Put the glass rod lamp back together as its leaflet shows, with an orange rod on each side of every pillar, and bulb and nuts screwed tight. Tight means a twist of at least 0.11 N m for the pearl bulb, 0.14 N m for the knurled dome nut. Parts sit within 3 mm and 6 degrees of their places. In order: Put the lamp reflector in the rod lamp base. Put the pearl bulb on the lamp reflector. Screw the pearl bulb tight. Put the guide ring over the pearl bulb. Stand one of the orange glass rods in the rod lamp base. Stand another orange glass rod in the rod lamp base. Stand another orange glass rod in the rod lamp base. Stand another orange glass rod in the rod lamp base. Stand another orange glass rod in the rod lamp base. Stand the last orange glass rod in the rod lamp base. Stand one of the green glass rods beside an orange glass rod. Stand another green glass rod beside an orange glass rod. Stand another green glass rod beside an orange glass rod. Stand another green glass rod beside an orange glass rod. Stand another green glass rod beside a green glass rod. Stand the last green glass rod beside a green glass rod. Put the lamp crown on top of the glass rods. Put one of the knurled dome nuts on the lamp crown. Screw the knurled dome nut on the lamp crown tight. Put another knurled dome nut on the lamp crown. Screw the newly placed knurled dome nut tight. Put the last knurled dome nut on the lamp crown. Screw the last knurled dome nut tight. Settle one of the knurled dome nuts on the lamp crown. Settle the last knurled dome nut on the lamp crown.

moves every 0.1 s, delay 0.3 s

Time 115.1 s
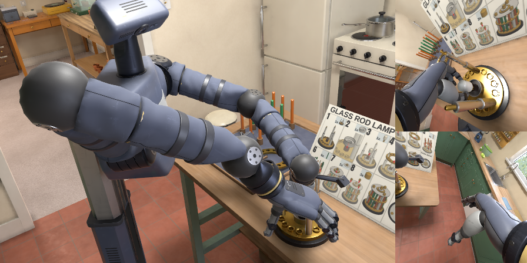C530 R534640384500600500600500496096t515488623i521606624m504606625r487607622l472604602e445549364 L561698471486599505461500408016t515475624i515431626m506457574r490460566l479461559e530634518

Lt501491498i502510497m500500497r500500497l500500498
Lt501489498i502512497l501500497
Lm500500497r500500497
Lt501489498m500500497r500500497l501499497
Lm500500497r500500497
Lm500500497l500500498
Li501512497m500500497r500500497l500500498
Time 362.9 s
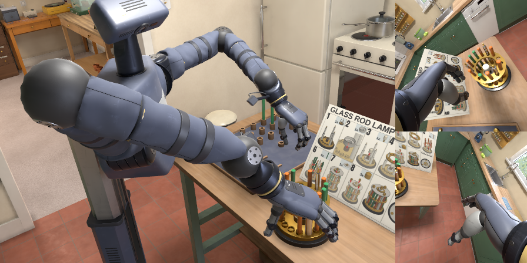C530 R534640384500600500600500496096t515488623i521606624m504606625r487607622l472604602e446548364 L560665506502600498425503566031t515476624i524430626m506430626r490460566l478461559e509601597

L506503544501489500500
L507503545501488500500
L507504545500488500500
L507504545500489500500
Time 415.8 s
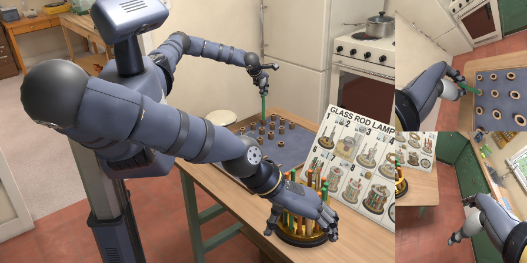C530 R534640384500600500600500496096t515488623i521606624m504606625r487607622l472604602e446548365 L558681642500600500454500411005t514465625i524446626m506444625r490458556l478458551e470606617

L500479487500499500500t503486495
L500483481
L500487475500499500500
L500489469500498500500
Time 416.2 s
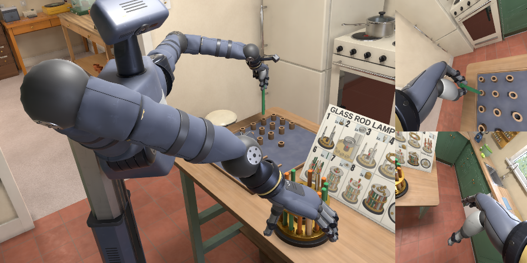C530 R534640384500600500600500496096t515488623i521606624m504606625r487607622l472604602e446548365 L558671639501600500454500411005t514465625i524446626m506444625r490457556l478458551e467606618

L500488463500498500500
L500488459500498501500
L500488457500498501500e514492497
L501488454500498500500
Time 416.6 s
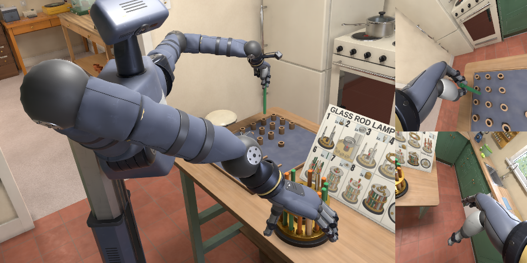C530 R534640384500600500600500496096t515488623i521606624m504606625r487607622l472604602e446548365 L559666626501600500456500410005t514465624i524446626m506444625r490457556l478458551e468605618

L501488454500497500500
L500489454
L500488454500498501500e525489491
L501488454500497501500
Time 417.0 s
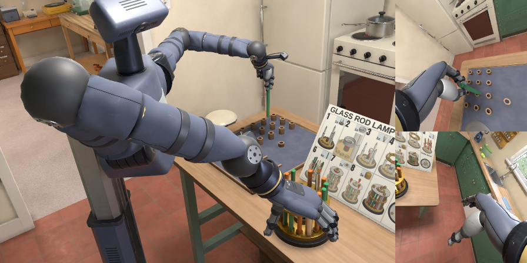C530 R534640384500600500600500496096t515488623i521606624m504606625r487607622l472604602e446547364 L559660606501600501460501408005t514465624i524446626m506444625r490457556l478458551e475602616

L501486452
L501486452500498500500
L501485453501498500500e532486481
L501486455500498501500
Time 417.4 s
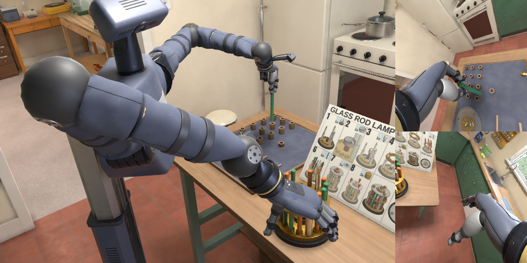C530 R534640384500600500600500496096t515488623i521606624m504606625r487607622l472604602e446547364 L560655586500600501463501407005t514465624i524446626m506444625r490457556l478458551e487598612

L501486456500497500500
L500487455500497500500e530482473
L500487454500498501500e529471467
L501486454500498501500e525464463
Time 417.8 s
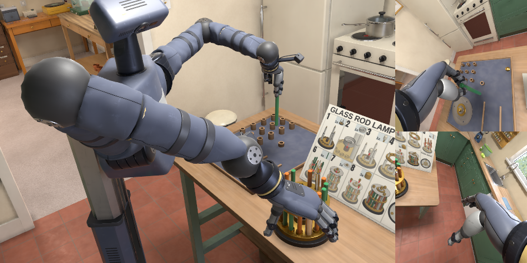C530 R534640384500600500600500496096t515488623i521606624m504606625r487607622l472604602e446547364 L561650568501600502466502406005t514465624i524446626m506444625r490457556l478458551e498593605

L501487455500498500500e522466461
L500488456500498500500e519469459
L500488456500498500500e518475459
L501490456500497500500e516477456
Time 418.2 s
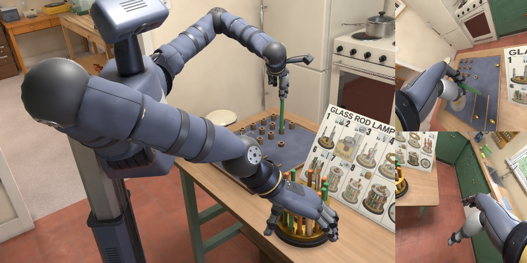C530 R534640384500600500600500496096t515488623i521606624m504606625r487607622l472604602e446548365 L562644548500600502469502405004t514465624i524446626m506445625r490457556l478458551e511582592

L501492455
L499494453500498500500e512484454
L497496453500498500500e509484451
L499497454500498500500
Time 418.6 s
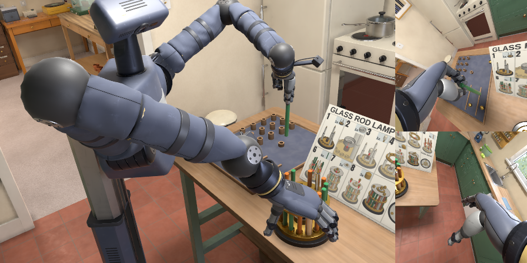C530 R534640384500600500600500496096t515488623i521606624m504606625r487607622l472604602e446548365 L562639526501600503473503404004t514465624i524446626m506445625r490457556l478458551e521569569

L500499456500498500500t504486496i498509497m499507497
L501501458500498500500
L501501460500498500500
L501502465500498500500
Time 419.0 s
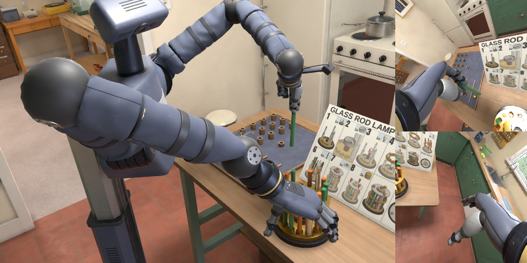C530 R534640384500600500600500496096t515488623i521606624m504606625r487607622l472604602e446547365 L562638506500600504476504403004t515465624i524446626m506445625r490457556l478458551e526566549

L500505470e502506470
L501513478499499500500m500504498
L502520487
L502524495
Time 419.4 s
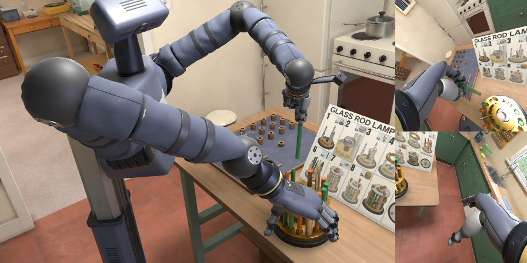C530 R534640384500600500600500496096t515488623i521606624m504606625r487607622l472604602e446548365 L563639490500600504479504402003t515465624i525446626m505446625r490457556l478458551e528569533

L501525500
L499525501t502487496i496510496
L498524500
L498519500
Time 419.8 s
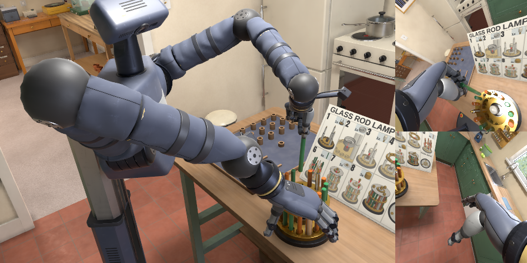C530 R534640384500600500600500496096t515488623i521606624m504606625r487607622l472604602e446548365 L564649487500600503480503402003t516464624i525446626m506446625r490457556l478458551e530575529

L499514500
L499507500
hold
hold
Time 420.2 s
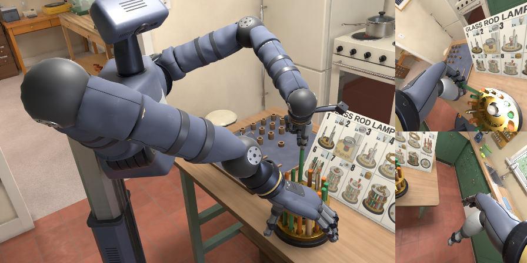C530 R534640384500600500600500496096t515488623i521606624m504606625r487607622l472604602e446548365 L563658487500600503480503402004t515465625i524446626m505446625r490457556l478458551e532579528

hold
hold
hold
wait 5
L500500500
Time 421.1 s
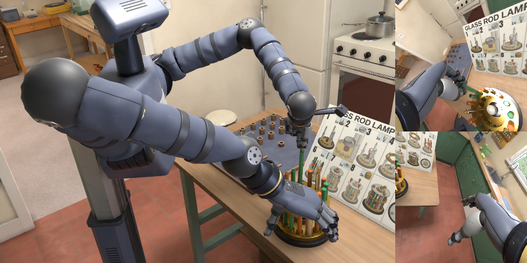C530 R534640384500600500600500496096t515488623i521606624m504606625r487607622l472604602e446548365 L563658487500600503480503402004t515465625i524446626m505446625r490457556l478458551e532580528

L500500500501500499500
hold
L499500500500500498500
hold
L500499500500500499500t501487496m501503498
L500499500500500499500
L499500500500500499500
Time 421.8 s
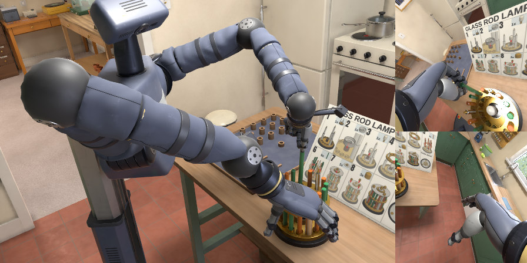C530 R534640384500600500600500496096t515488623i521606624m504606625r487607622l472604602e446548365 L563659487502600504480504402004t515465625i524446626m505446625r490457556l478458551e532579528

L499500500500500499500
hold
hold
hold
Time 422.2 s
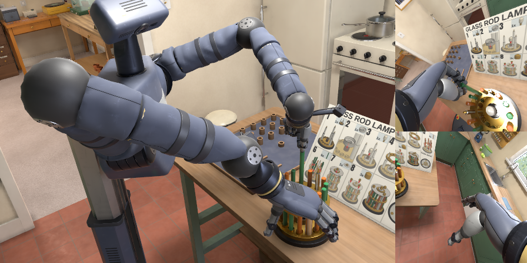C530 R534640384500600500600500496096t515488623i521606624m504606625r487607622l472604602e446548365 L563658487503600504480505402004t514465624i524446626m506445625r490457556l478458551e532579528

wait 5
L499500500
hold
hold
hold
L500500500501500500500
L500501499
L500502499501500500500e502505499
L500502499
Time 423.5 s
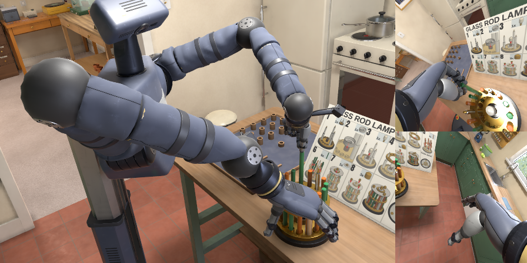C530 R534640384500600500600500496096t515488623i521606624m504606625r487607622l472604602e446548365 L563658486504600504480505402004t514465624i524446626m507445625r490457556l478458551e532579527

L500503500
L500505500
L499505500
L499504500e502508502
